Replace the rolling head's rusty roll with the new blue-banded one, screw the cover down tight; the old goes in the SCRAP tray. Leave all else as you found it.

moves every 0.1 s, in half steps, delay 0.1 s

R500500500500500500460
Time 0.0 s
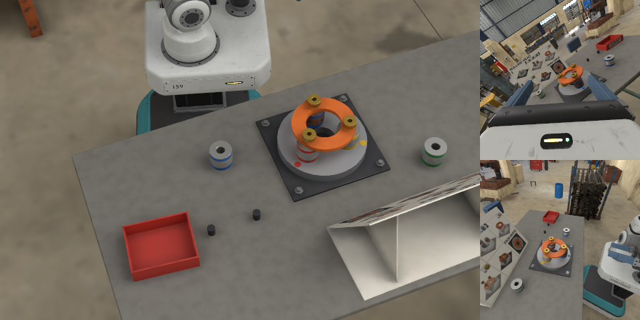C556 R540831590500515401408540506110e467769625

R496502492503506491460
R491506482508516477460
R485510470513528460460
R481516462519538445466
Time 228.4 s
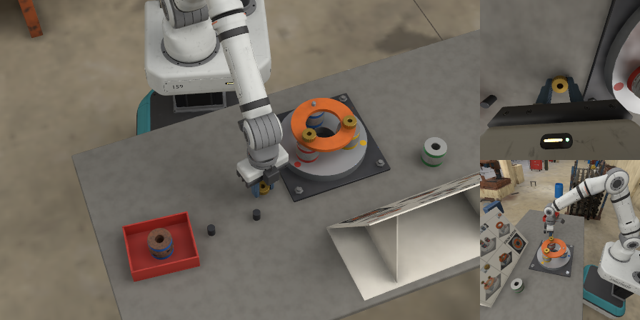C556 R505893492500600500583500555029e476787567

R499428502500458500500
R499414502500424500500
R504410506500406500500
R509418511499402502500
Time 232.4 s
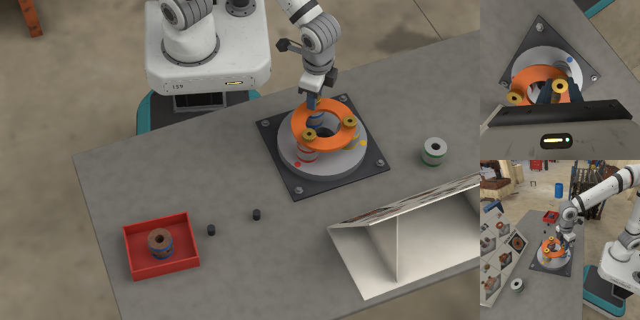C556 R535868538500600500557500582029e476773599

R499502502498614499500
R499502502498614499500
R501502503501612498500
R501502503501612498500
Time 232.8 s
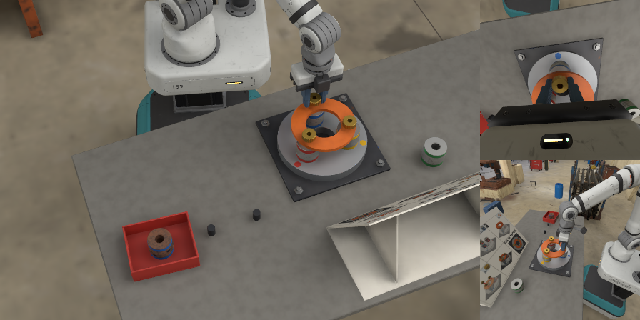C556 R535868538500600500599500513029e476773599

R501502503501614498500
R501502503501614498500
R501502503501614498500
R501502503501614498500
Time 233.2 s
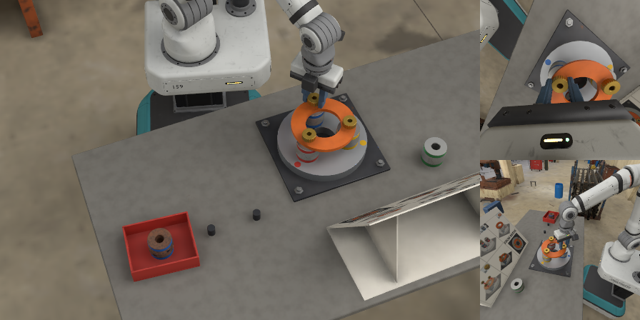C556 R535868538499600500576501435029e476773599

R501502503499614497500
R502502501499614497500
R502502501499612497500
R502500501499606497500
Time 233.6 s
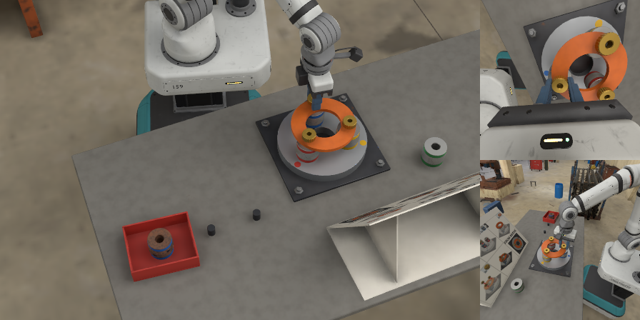C556 R535868538500600500502500400029e476773599

R502496501498568499500
R502492501
hold
hold
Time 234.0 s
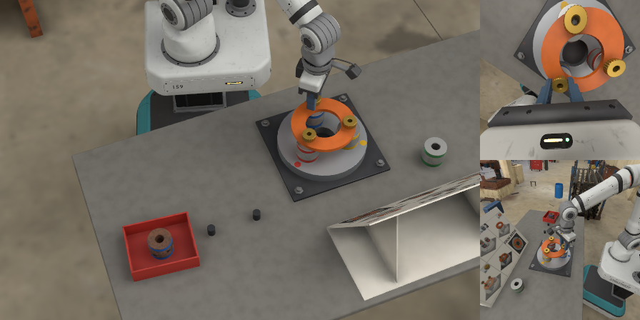C556 R535868538500600500463500407029e476773599

R502492501500500500515
R502492501500500500510
hold
hold
R498500499500476500500
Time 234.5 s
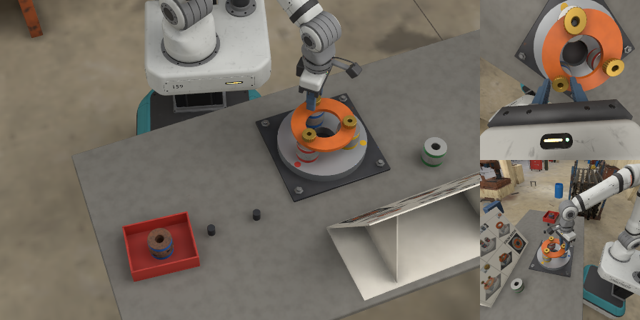C556 R535867538500600500463500407039e476773599

R498500499500430500500
R500500500500398500500
R500502500500390500500
R499502502500388500500
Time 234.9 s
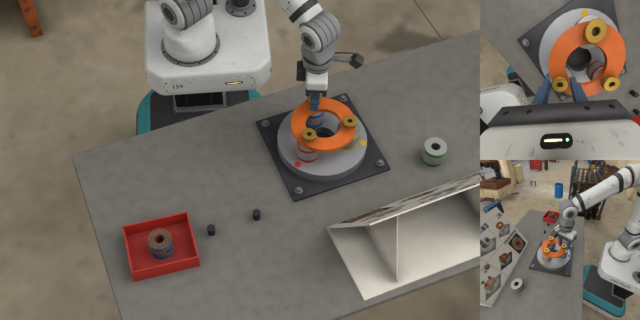C556 R535868538500600500516500401039e476773599

R499500502500388500500
R500500500500388500500
R501500498500388500500
R500500500500388500500
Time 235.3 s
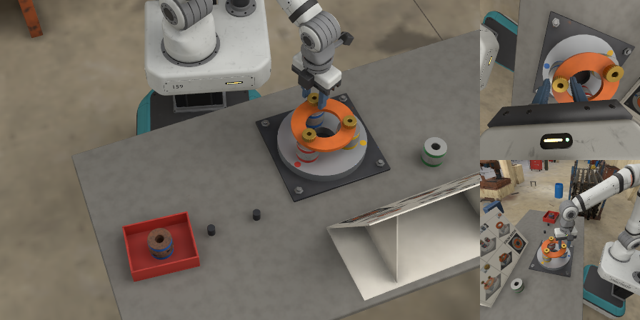C556 R535868538500600500589500455039e476773599

R500500500499386502500
R500500500499386502500
R500500500500388500500
R500500500500388500500
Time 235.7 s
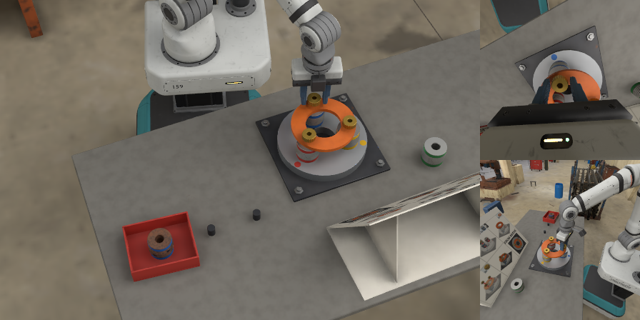C556 R535868538500600500593500536039e476773599

R500500500500388500500
R500502500500388500500
R500502500499388502500
R499500502499388502500
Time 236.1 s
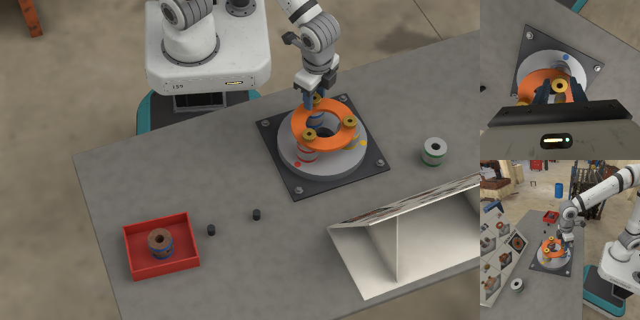C556 R535868538500600500536500593039e476773599

R500500500500388500500
R498500499500388500500
R500500500500388500500
R502500501500386500500
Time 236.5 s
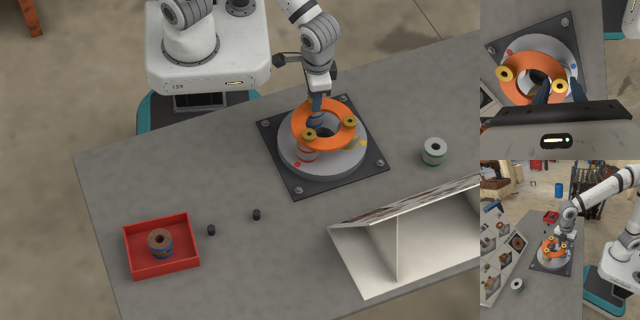C556 R535868538500600500464500593039e476773599

R500500500500386500500
R500500500500388500500
R499500502498388499500
R500500500498412499500
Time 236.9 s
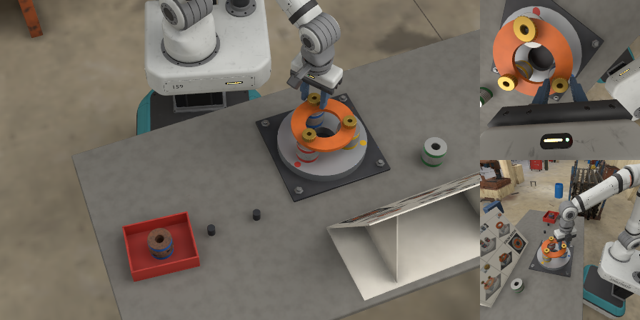C556 R535868538500600500403500526039e476773599

R500500500500458500500
R500500500500490500500
hold
hold
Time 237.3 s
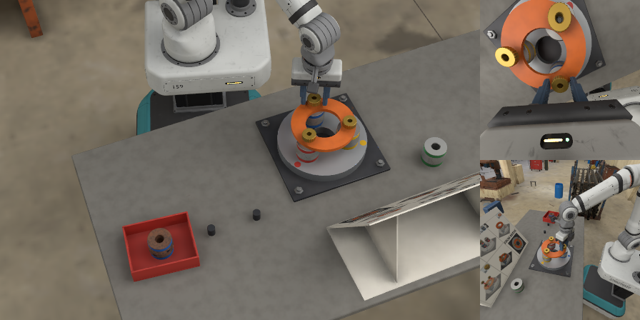C556 R535868538500600500400500507039e476773599

R500500500500500500460
hold
hold
hold
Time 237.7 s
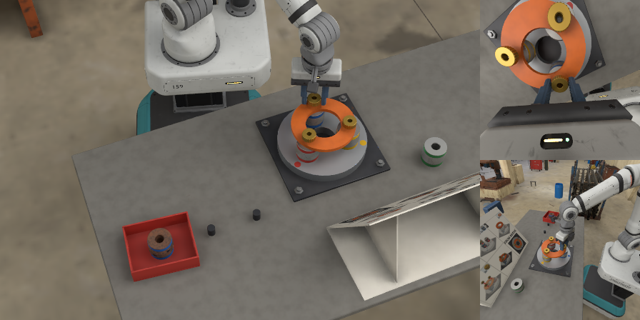C556 R535868538500600500400500507031e476773599

hold
hold
R500500500500526500500
R500500500500570500500
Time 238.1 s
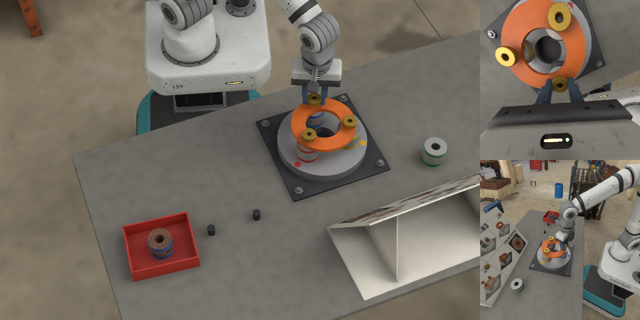C556 R535868538500600500401500514030e476773599

R500500500500600500500
R498500499500610500500
R498500499500612500500
R498500499500614500500
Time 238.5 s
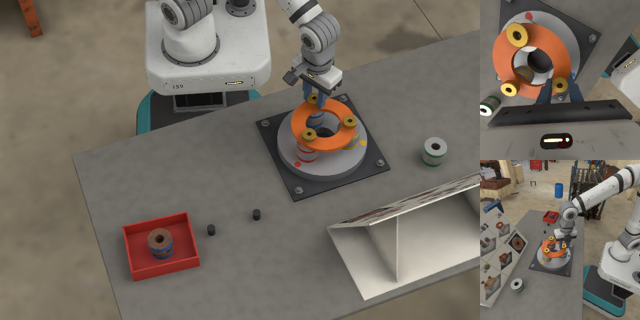C556 R535868538500600500440500580030e476773599

R498500499501614498500
R497500501501612498500
R497500501500612500500
R497500501500612500500
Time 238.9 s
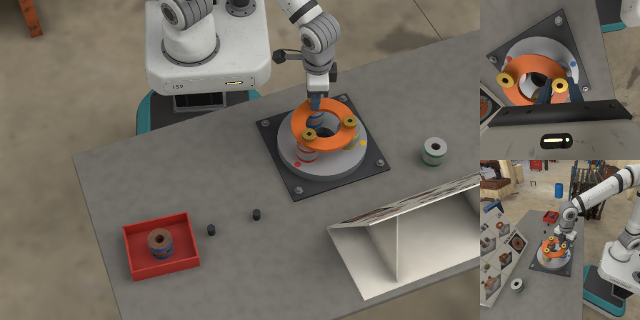C556 R535869538500600500529500596030e476773599

R497500501500612500500
R497500503500612500500
R499500504501614498500
R499500504501614498500
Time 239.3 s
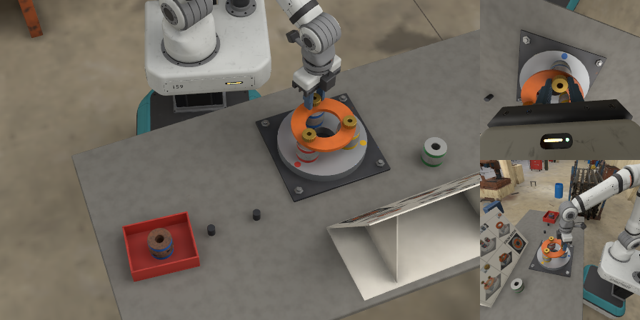C556 R535869538500600500586500552030e476773599

R499500504501612498500
R499500504501612498500
R501500504501612498500
R501500504501612498500
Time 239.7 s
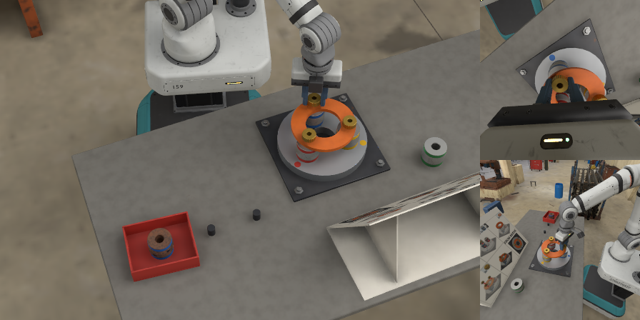C556 R535869538499600499596501471030e476773599

R501500504501612498500
R501500504501612498500
R501500503501614498500
R501500503499614497500
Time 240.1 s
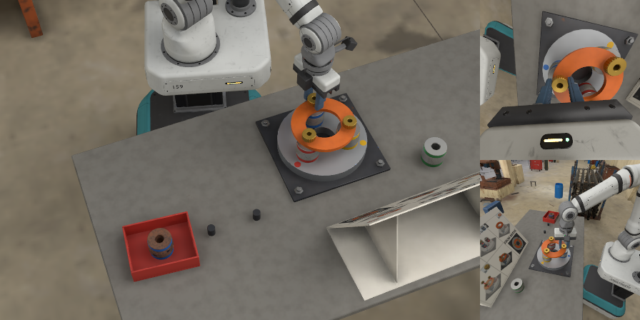C556 R535869538499600500532501405030e477773599

R501500503499612497500
R501500503499612497500
R502500501499588497500
R502500501498544499500
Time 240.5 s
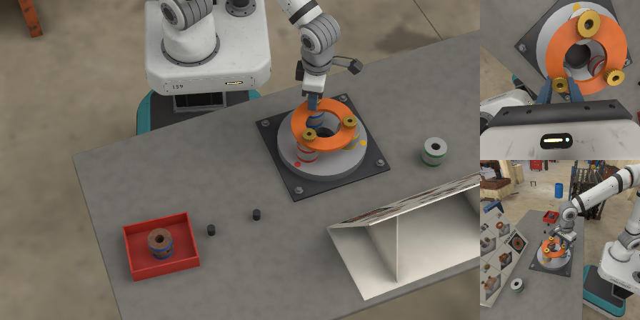C556 R535869538500600500468500405030e476773599

hold
hold
hold
R502500501500498500515
R502500501500498500509
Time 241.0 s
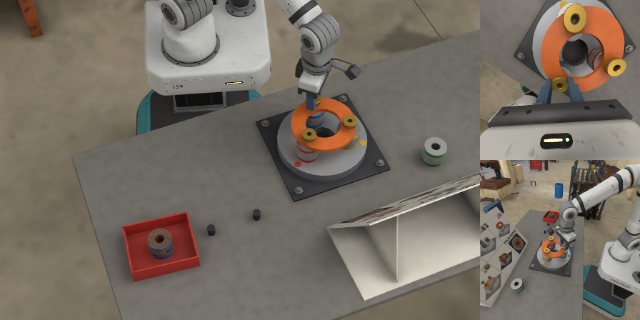C556 R535869538500600500463500407030e476773599

hold
hold
R500500500500476500500
R500500500500430500500
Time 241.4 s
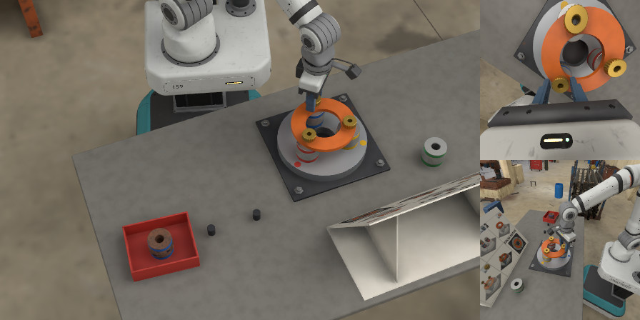C556 R535869538500600500469500405039e476773599

R500498500500398500500
R500498500500390500500
R500500500500388500500
R500500500500388500500
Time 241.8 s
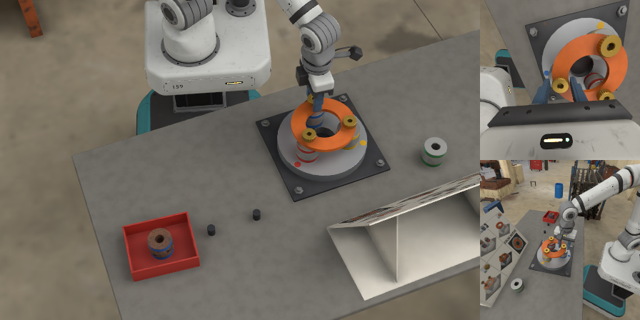C556 R535869538500600500546500411039e476773599

R500500500500388500500
R500500500500388500500
R500500500500388500500
R500500500500386500500
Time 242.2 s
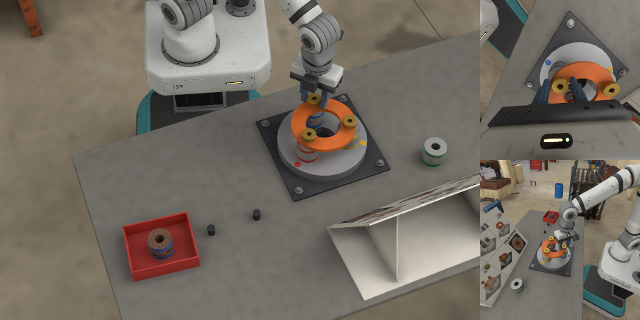C556 R535869538500600500599500484039e476773599

R500498500500386500500
R500500500499388502500
R500500500499388502500
R500500500500388500500
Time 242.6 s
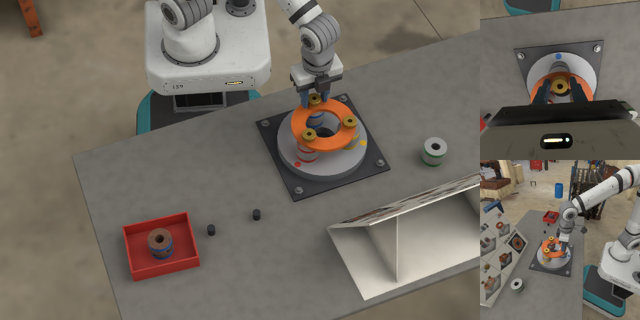C556 R535869538500600500584500555039e476773599

R500498500500388500500
R500498500500388500500
R500500500500388500500
R498500499500388500500
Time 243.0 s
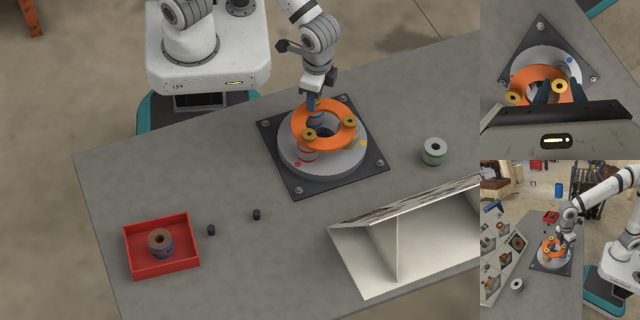C556 R535869538500600500516500599039e476773599

R500500500499388502500
R500500500497388501500
R500500500500388500500
R499500502500386500500
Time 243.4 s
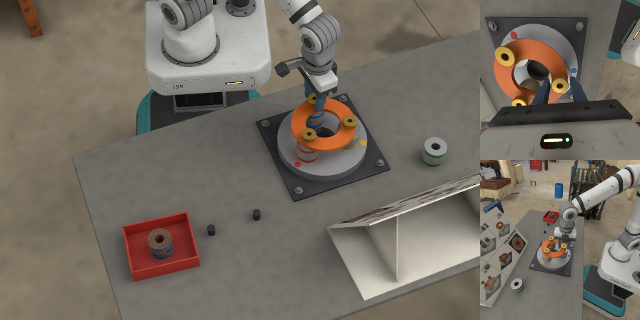C556 R535869538500600500437500578039e476773599

R500500500500386500500
R500500500500388500500
R500498500500414500500
R500500500500458500500
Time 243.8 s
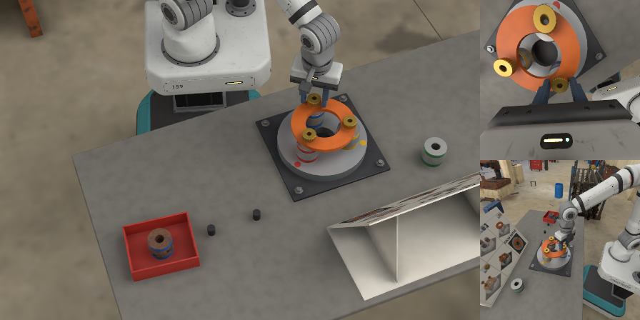C556 R535869538500600500401500512039e476773599

hold
hold
R500500500500500500500
hold
hold
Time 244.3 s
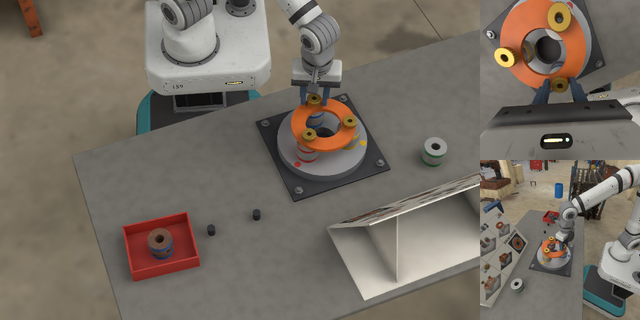C556 R535869538500600500400500507039e476773599

R500498500500500500461
hold
hold
hold
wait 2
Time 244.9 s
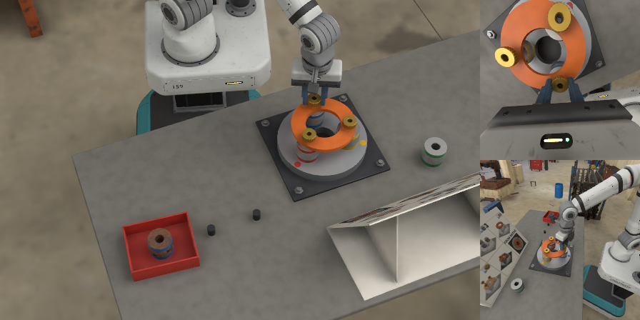C556 R535869538500600500400500507030e476773599

R500500500500526500500
R500500500500570500500
R500500500500600500500
R500500500500610500500
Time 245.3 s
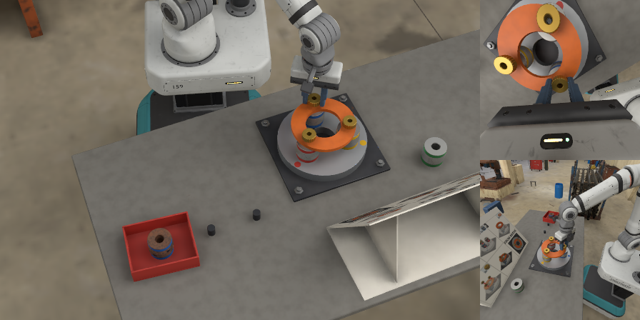C556 R535869538500600500413500549030e476773599

R500500500500612500500
R499500502500614500500
R499500502500614500500
R499500502500612500500
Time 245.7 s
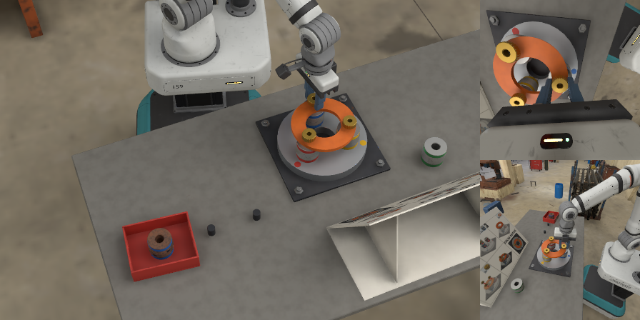C556 R535869538500600500468500595030e476773599

R499500502500612500500
R499500502500612500500
R499500502500612500500
R499500502500612500500
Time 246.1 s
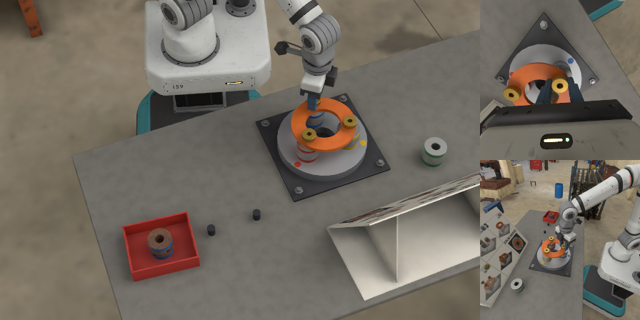C556 R535869538500600500557500582030e476773599

R499500502500612500500
R499500502498614499500
R499500502498614499500
R499500502501612498500
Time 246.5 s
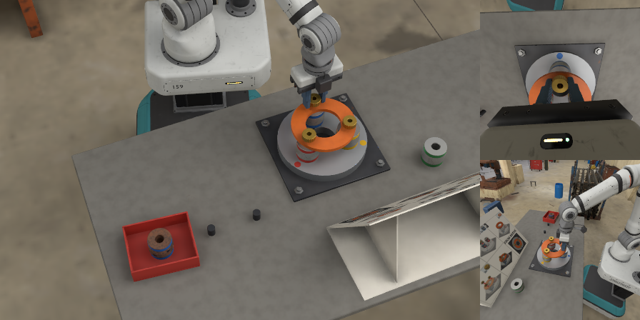C556 R535869538500600500599500512030e476773599

R499500502501612498500
R499500502501612498500
R499500502501612498500
R501500503501612498500
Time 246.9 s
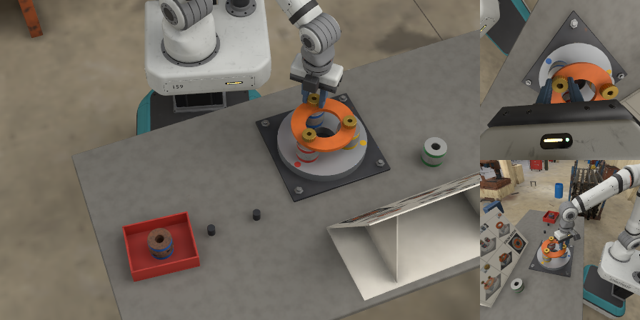C556 R535869538500600500582500443030e476773599

R501500503501614498500
R501500503501614498500
R501500503501612498500
R501500503500612500500
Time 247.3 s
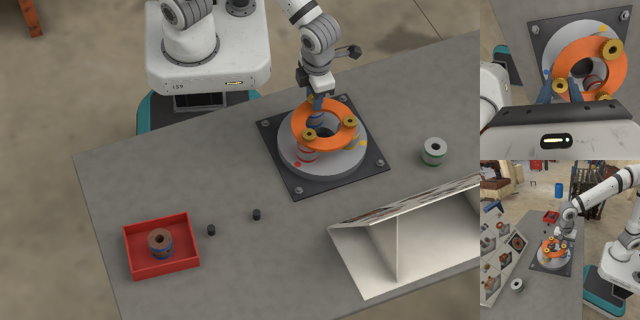C556 R535869538500600500512500401030e476773599

R501500503500588500500
R499500502500544500500
hold
hold
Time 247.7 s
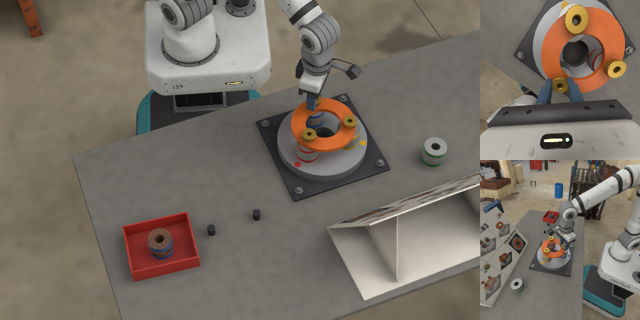C556 R535869538500600500462500407030e476773599

R499500502500498500515
R499500502500498500509
hold
hold
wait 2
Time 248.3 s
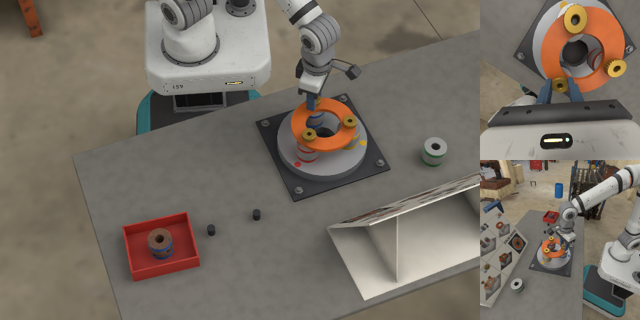C556 R535869538500600500463500407036e476773599

hold
hold
R501500498498492499500
R500500500500454500500
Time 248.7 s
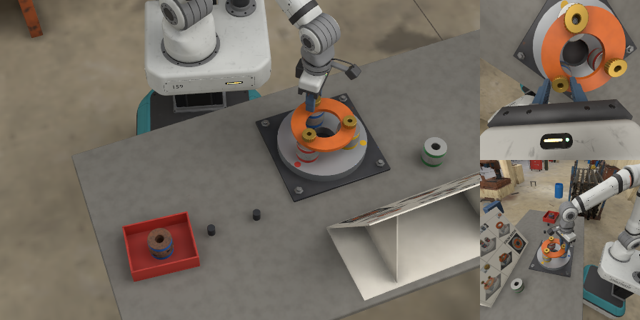C556 R535869538500600500465500406038e476773599

R500500500500412500500
R500500500500392500500
R500498500500388500500
R500498500500388500500
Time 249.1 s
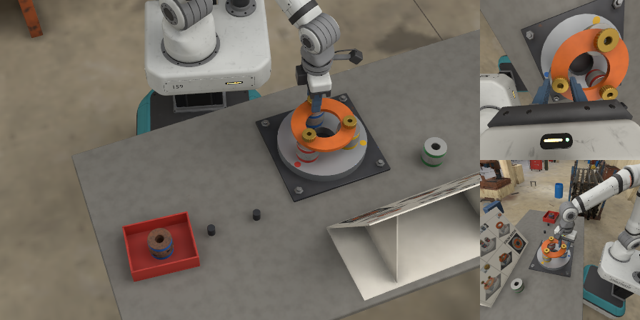C556 R535869538500600500546500411038e476773599

R500500500500388500500
R500500500500388500500
R500500500499388502500
R500500500499388502500
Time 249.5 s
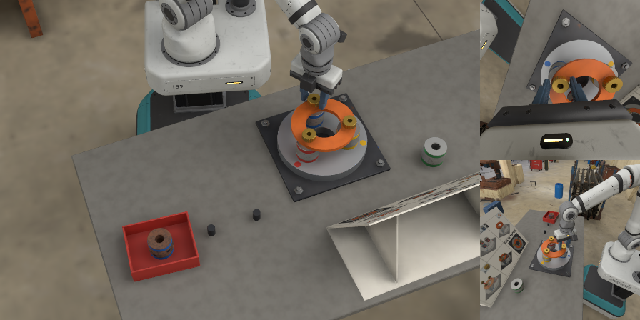C556 R535869538500600500593500464038e476773599

R500500500500386500500
R500500500500386500500
R500500500500388500500
R502500501499388502500
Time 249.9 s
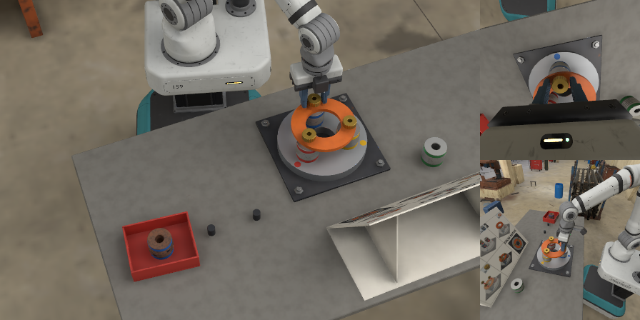C556 R535869538500600500589500546038e476773599

R500500500499388502500
R500500500500388500500
R500498500500388500500
R500498500500388500500
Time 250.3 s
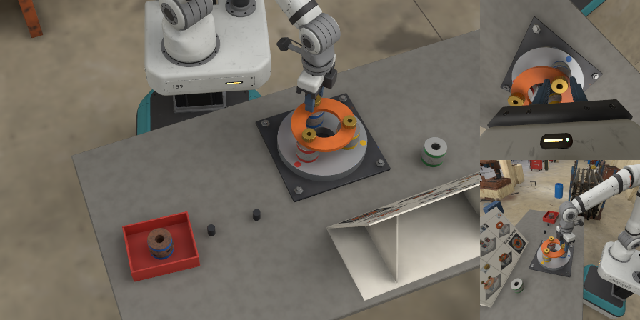C556 R535869538500600500526500597038e476773599

R500500500499388502500
R500500500499388502500
R500500500500388500500
R500500500500388500500
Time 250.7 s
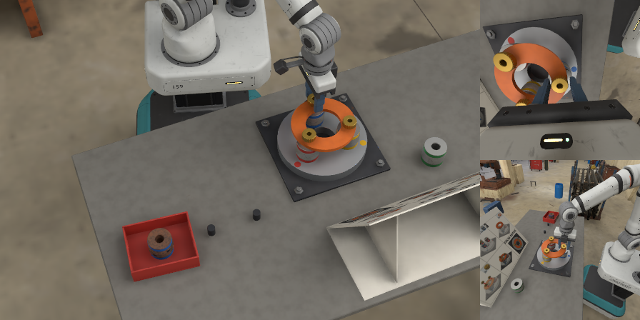C556 R535869538500600500446500584038e476773599

R500500500500386500500
R500500500500386500500
R500498500500388500500
R499498502500388500500
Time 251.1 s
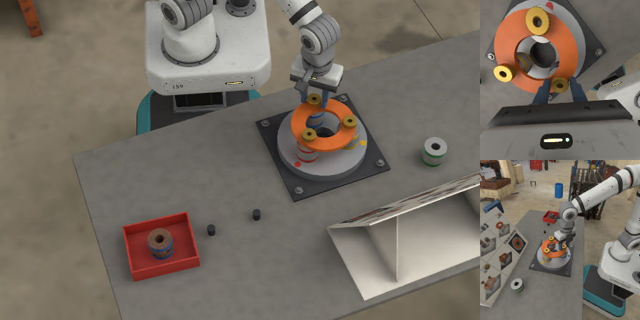C556 R535869538500600500401500515038e476773599

R499500502500396500500
R500500500498434499500
R501500498498476499500
R500500500500496500500
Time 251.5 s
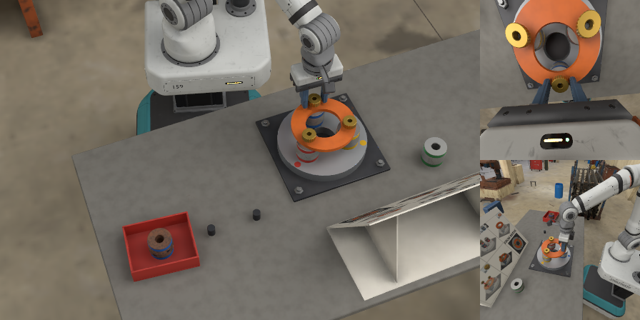C556 R535869538500600500406500466038e476773599

hold
R500500500500502500461
hold
R500498500500500500500
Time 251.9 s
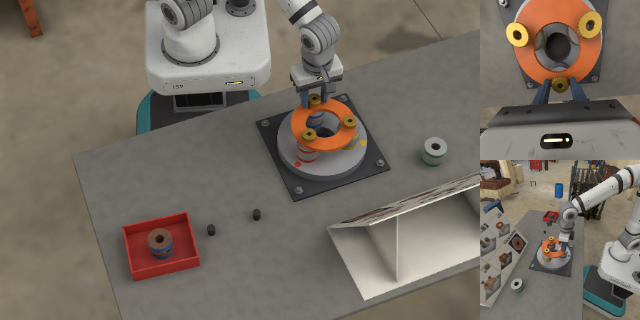C556 R535869538500600500406500466038e476773599

hold
hold
hold
R500500500500508500500
